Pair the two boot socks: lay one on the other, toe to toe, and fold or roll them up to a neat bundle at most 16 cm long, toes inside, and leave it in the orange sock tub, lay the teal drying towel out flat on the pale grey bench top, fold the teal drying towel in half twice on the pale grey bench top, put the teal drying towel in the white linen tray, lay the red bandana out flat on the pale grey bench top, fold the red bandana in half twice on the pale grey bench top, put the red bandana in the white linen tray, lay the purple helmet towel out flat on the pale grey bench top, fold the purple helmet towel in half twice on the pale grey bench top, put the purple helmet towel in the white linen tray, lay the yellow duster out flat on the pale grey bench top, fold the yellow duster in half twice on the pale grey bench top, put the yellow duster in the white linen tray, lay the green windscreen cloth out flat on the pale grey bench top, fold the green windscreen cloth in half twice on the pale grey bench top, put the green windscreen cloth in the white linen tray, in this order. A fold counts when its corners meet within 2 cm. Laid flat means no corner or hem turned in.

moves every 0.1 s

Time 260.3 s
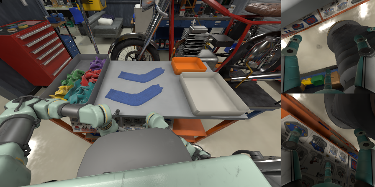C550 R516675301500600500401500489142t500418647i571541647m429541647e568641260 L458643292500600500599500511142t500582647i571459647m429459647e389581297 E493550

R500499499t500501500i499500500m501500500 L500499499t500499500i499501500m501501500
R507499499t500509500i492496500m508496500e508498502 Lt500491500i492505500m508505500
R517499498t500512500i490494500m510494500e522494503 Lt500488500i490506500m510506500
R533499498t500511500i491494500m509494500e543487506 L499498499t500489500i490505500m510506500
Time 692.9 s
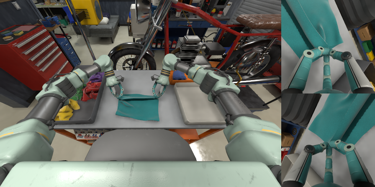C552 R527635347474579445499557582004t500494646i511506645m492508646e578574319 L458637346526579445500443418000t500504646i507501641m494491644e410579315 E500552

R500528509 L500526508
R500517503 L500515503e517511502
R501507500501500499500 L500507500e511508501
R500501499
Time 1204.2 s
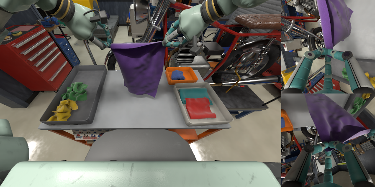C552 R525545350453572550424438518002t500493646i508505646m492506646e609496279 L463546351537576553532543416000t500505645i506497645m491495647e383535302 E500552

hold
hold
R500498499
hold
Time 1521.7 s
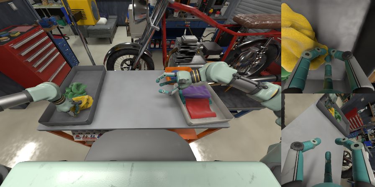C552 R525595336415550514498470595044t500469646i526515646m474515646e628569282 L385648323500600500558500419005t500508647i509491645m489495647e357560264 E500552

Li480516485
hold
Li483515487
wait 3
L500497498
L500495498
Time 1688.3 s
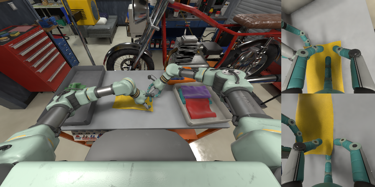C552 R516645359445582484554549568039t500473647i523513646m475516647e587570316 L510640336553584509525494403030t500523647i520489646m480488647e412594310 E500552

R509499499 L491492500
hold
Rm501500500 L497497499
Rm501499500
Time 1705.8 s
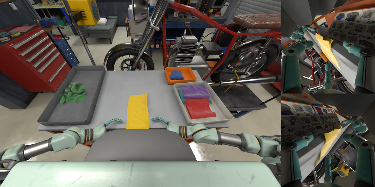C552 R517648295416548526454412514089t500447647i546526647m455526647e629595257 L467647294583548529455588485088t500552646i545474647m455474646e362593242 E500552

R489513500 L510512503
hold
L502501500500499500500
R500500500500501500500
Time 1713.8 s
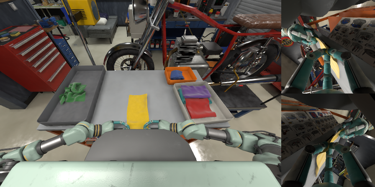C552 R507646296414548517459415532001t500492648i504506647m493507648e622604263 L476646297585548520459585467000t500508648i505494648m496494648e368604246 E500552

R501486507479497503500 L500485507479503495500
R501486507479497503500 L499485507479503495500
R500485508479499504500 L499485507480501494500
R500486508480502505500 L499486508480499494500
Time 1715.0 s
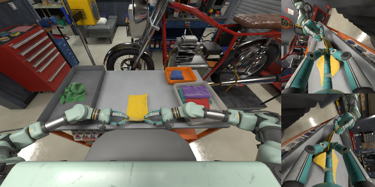C552 R507633306406534496478449583001t500492648i504506647m493507648e622591278 L476633307594534499481551416000t500508648i505494648m496494648e369599261 E500552

R500489514480507506500 L500490514481493494500
R500491514481508505500 L500491513481492494500
R500492515481509504500 L499492514481491495500
R500492515482510504500 L500492515482490495500
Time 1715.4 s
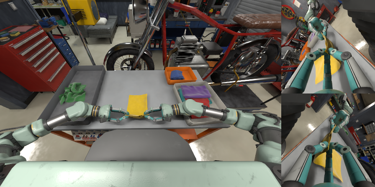C552 R507630311404528498488468594001t500492648i504506647m494507648e621593278 L476630311596528501492533406000t500508648i505494648m496494648e370599263 E500552

R500492516482510504500e497505499 L500493516482490495500
R501492517482510504500e497508497 L500493517482489495500
R500493518481510504500e496510497 L500493517482489495500
R500494519481511504500e495510498 L500493518482489496500
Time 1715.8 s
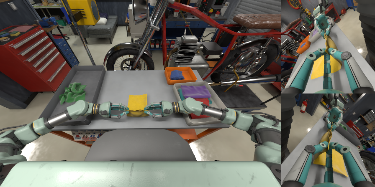C552 R507628317403524503500488599001t500492648i504506647m494507648e620595278 L476628317597523507504513401000t500508648i505494648m496494648e370599264 E500552

R500494520482511504500e495509499 L500494519482489496500
R500495519482511504500e495508499 L500495519482490496500
R501496516485509503500e495507499 L501496516485492496500
R501497512488507502500e496506500 L501497512489493497500
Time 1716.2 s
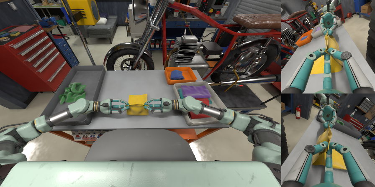C552 R507627324403521510512508599001t500492648i504506647m494508648e619597277 L476627324597521513515493401000t500508648i505494648m496494648e371599266 E500552

R500497507 L501498507
R500498503 L501499503497498499500
hold
hold
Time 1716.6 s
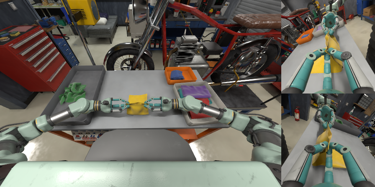C552 R507626325403521511514512598001t500492648i504506647m494508648e618598277 L477627325597521515517489402000t500508648i505494648m496494648e371599267 E500552

hold
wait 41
R500499502497502500500 L500499502497498501500
R500499506494505500500 L500499506494495501500
R500500511489509499500 L500500512489492501500
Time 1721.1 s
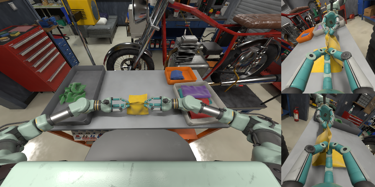C552 R507626326403522513516514598001t500492648i504506647m494508648e618597278 L477627326596522516519487403000t500508648i505494648m496494648e371598268 E500552

R500501514486511499500 L501501516486489500500
R500502516484512499500 L501501518484487500500
R500504518483513499500 L501502519483487500500
R499505519483513499500 L500503518483487501500
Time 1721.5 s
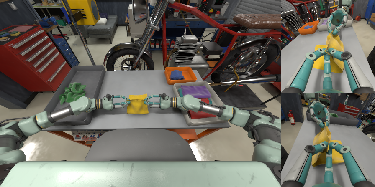C552 R507628332406526522530532590001t500492648i504506647m494508648e618594281 L477628333593526525533469411000t500508648i505494648m496494648e371595271 E500552

R499505519483513499500 L499504518483487501500
R500505519483513498500 L500505517483487502500
R501506518483513497500 L501505517483487502500
R501507517483513496500 L501507516483487503500
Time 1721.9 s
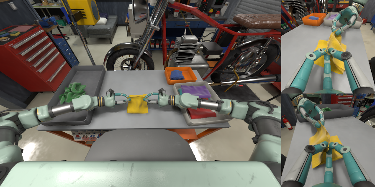C552 R507630339410533530543548577001t500492648i504506647m494508648e617587288 L477630339589533533545453424000t500508648i505494648m496494648e371588278 E500552

R501508517483512495500 L501509516483488504500
R501510517483512494500 L500511517483488505500
R501512517483512493500 L500512518483488506500
R500513516483512493500 L500514518483488507500
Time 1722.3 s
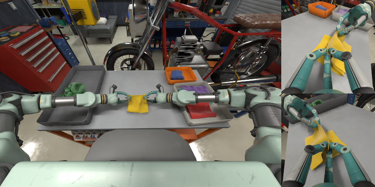C552 R507634345417544534555558560001t500492648i504506647m494508648e613575298 L477634344582544537557443441000t500508648i505494648m496494648e374575291 E500552

R500514516483511493500e471463534 L500515517483489507500
R500515517484510492500 L500517516483490507500
R501516518485509492500 L500517516484491507500
R501514515488507494500 L500515514487493506500
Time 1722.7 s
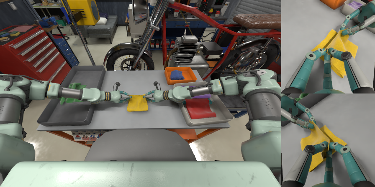C552 R507640350425557533566563542001t500492648i504506647m494508648e604564308 L477641350574556536567438460000t500508648i505494648m496494648e383564303 E500552

R501511511491505495500 L500511511491495505500
L500506506495497503500
R501502502
hold
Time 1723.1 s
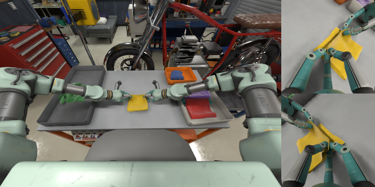C552 R507643353427561532569563536000t500492648i504506647m494507648e599561312 L477644352571561535570438466000t500508648i505494648m496494648e388561307 E500552

hold
hold
hold
R500501501498501499500 L498501501498499501500
R499502503497501498500 L497503502497499502500
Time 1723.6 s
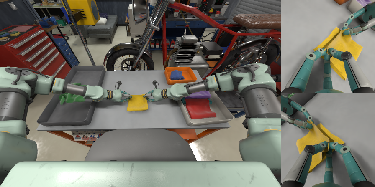C552 R507643353428561532569563536000t500492648i504506647m494507648e599561312 L477644352571561535570438466000t500508648i505494648m496494648e388560308 E500552

R499502503497501498500 L497503502
R500501501498501499500 L497501501498500501500
hold
R501498499
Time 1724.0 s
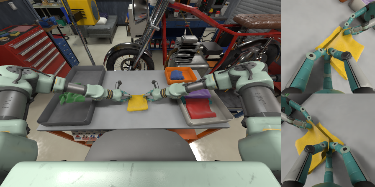C552 R507644354429563531570563533000t500491648i504505647m494507647e597560313 L476645353570563533572438468000t500508648i505494648m496494648e389560308 E500552

hold
hold
Lt500504499i505500500m495500500
hold
Lt500504499
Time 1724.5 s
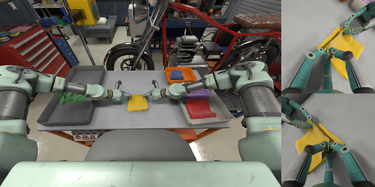C552 R507644354429563531570563533000t500492648i504505647m494507647e596560314 L476645353570563533572438469003t500512648i507495648m494495647e389560308 E500552

Lt500504499i504499500m496499500
Lt500505499i502499499
Lt500505499
Lt500505499i500500499
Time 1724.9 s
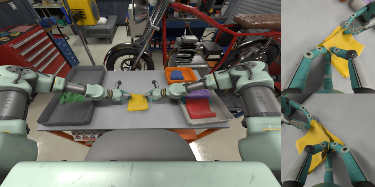C552 R507644354429563531570563533000t500492648i504505647m494507647e597560313 L476645353570563533572438469011t500517647i511494647m490494647e389560308 E500552

Lt500505499
L501499499t500506500
Lt500507500
Lt500508500
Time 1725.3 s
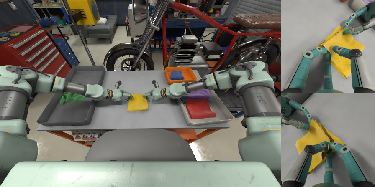C552 R507644354429563531570563533000t500492648i504505647m494507647e597560313 L476645353570563533572438469016t500524646i510494646m490494647e389560308 E500552

Lt500508500
Lt500509501
Lt500510501
Rt500496499i505500500m495499500 Lt500510500
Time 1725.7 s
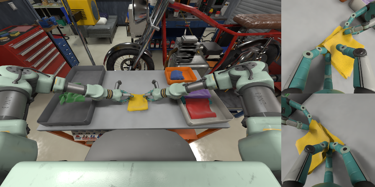C552 R507644354429563531570563533000t500492648i504505647m494507647e597560313 L476645353570563533572438469023t500534647i510494646m490494647e389560308 E500552

Lt500509500
Rt500496499 Lt500507499
Rt500495499i504501500m497500500 Lt500504500
Rt500495499
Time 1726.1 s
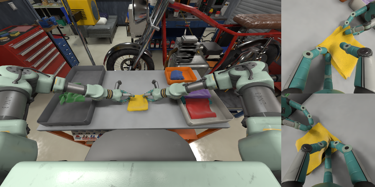C552 R507644354429563531570563533007t500487647i509505647m490506647e597560313 L476645353570563533572438469029t500544646i510494646m490494647e389560308 E500552

Rt500495499
Rt500495499
Rt500494499
Rt500493500
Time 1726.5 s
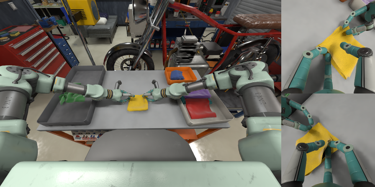C552 R507644354429563531570563533012t500481646i510506647m490506647e597560313 L476645353570563533572438469029t500545647i510494646m490494647e389560308 E500552

Rt500492501
Rt500491501
Rt500491501
Rt500491501
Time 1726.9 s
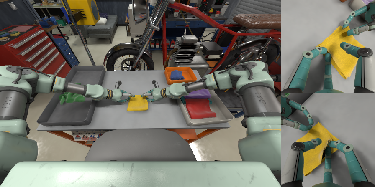C552 R507644354429563531570563533020t500470646i510506647m490506647e597560313 L476645353570563533572438469029t500545647i510494646m490494647e389560308 E500552

Rt500491500
Rt500491500
R502499499501500500500t500491500 L498498499501499500500
R505499500502501500500 L496499500502499500500
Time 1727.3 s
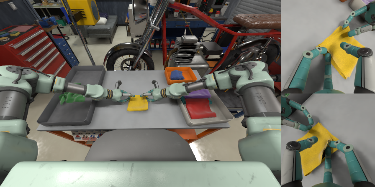C552 R507644354429563531570563533027t500459647i510506647m490506647e597560313 L476645353570563533572438469029t500545647i510494646m490494647e389560308 E500552

R510499501503502500500t500496500 L491499501503497500500
R514498502505504500500 L487498502505497500500
R517497502505504500500e511502493 L484497502505496500500
R518496502505503500500e510498494 L484495501505497501500
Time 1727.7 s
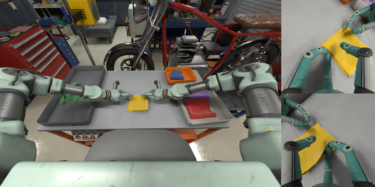C552 R511644355430562536572561534030t500455647i510506647m490506647e600560312 L472645354569562538573439468029t500545647i510494646m490494647e386561306 E500552

R518493501504502499500e510495494 L484493500504497501500
R518491500504502498500 L485491500504498502500
R515490500 L487490499503498502500
R512491499503502499500 L490491499
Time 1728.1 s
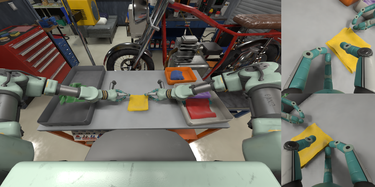C552 R517642356432561540573559534030t500455647i510506647m490506647e603558310 L467643355566561543575442468029t500545647i510494646m490494647e383559304 E500552

R507494499 L494493498501499501500
L497496499
R501498499 L499497499501500500500
hold
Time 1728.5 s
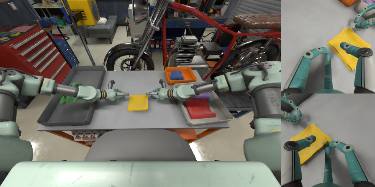C552 R518641356433561542574558535030t500455647i510506647m490506647e604557309 L465642355566561544575443468029t500545647i510494646m490494647e382557303 E500552

L500499499
hold
R500498499500499499500t500506500i513507500m487507500 L500498499500501501500t500489500i518489500m481490499
R500496499500495497500t500512500 L501498499501504502500t500492500i521488500m479488499
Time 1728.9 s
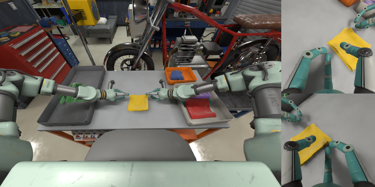C552 R518641356433561542574558535032t500456647i512507647m488507647e604557309 L465642355566561544575443467032t500543647i513493647m487493647e382557303 E500552

R499494500501491494500t500512500 L501496500501508503500
R497492500501486491500t500513500m495503500 L500496500502512505500t500499500m490494500
R495492501502483489500t500501499i499499499m502499499 L499494499502515507500
R494491500502480488500t500498500i501500500m500501500 L499494498502517508500
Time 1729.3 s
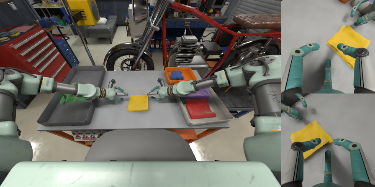C552 R518640356433565536573553543039t500470647i522513647m477513647e601552311 L465641355567563539574446460055t500537647i530483647m470483646e382556303 E500552

R494492500502479487500t500503499i498499499m502499499 L500494498502519508500e501499501
R494492499502479487500t500510498i493496497m507496497e484490509 L500494497502519508500e500505500
R493493499501479487500t500515496i487493494m513493494e485495508 L500494497502519508500e499508499
R492493499501480487500t500499501i503502501m497502501e487500507 L499494496502518508500
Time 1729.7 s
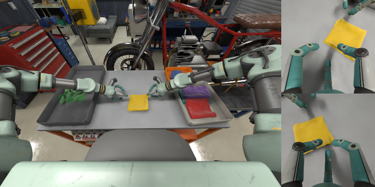C552 R516637355436575520567540562024t500477645i516509644m484509644e596546314 L465639354568569525567454442056t500537647i531482647m469482647e382555303 E500552

R492494500502480487500t500497502e485503508 L499493496502518508500
R491495499502480487500e484507509 L500494495502518508500
R491496499502479487500e483508509 L500494495502519508500
R490496499502479487500e480508510 L500494495502519508500
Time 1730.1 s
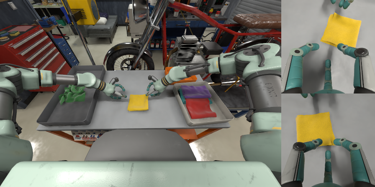C552 R513636355445583508556530577036t500474647i522513646m478513647e592546316 L465638353566574513558462428056t500537647i531482647m469482647e383555304 E500552

R491498499502481488500e484507507 L500494495503519509500e508502507
R490500498501486491500e478504510 L499494494505518510500e507500507
R490501498501491494500 L499494493507517512500e508494507
R489502499 L499494491509517513500e510486508
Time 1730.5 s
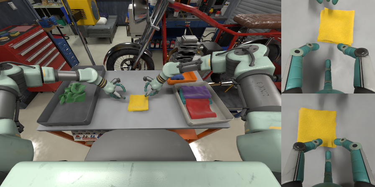C552 R510636355454589500544523587037t500474647i523513646m477513647e586547319 L464637351559581504545471416056t500537647i531482647m469482647e385554305 E500552

R489502499 L499495489509516513500
R490502499 L499496489508514511500
R493501499 L500496492506510509500
R496501499 L500497495
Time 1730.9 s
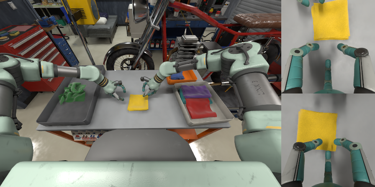C552 R507637355455589499543522588037t500474647i523513646m477513647e582547320 L463635348549587503534484407056t500537647i531482647m469482647e388547307 E500552

hold
hold
L501499498
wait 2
R500500498
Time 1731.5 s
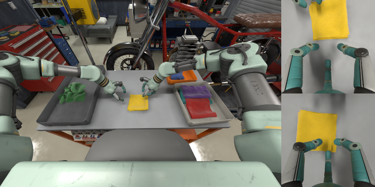C552 R506637355455589499543522588037t500474647i523513646m477513647e582547320 L463635348547588503532486406056t500537647i531482647m469482647e388546308 E500552

R500502499
R500505499
R500508499
R499509499
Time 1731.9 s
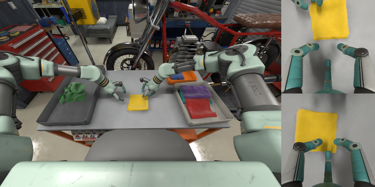C552 R506639355455589499543522587037t500474647i523513646m477513647e581549321 L463635348547588503532486406056t500537647i531482647m469482647e388546308 E500552

R499510500
R499510501
R500511501
R500510501
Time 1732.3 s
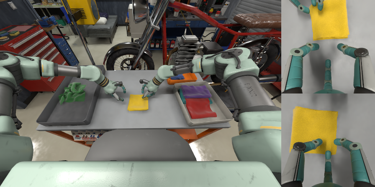C552 R506643356455589499543522588037t500474647i523513646m477513647e580552321 L463635348547588503532486406056t500537647i531482647m469482647e388546308 E500552

R500507501
hold
R500501499
hold
hold
